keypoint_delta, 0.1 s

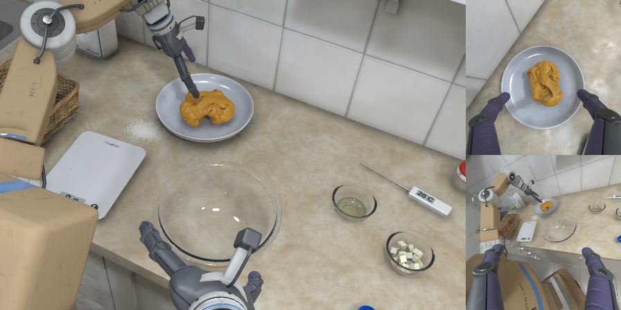R -4 562 346, -11 58 81, 89 42 -18, 126, tips 0 -74 146, 0 74 147. L -48 813 993, 43 90 5, 12 0 -99, 112, tips 0 64 146, 0 -64 146. Camera 946, 4 74 67, 100 -6 0

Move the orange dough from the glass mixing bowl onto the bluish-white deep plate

R500500500 L494480499499501496498502504t500500500i500500500
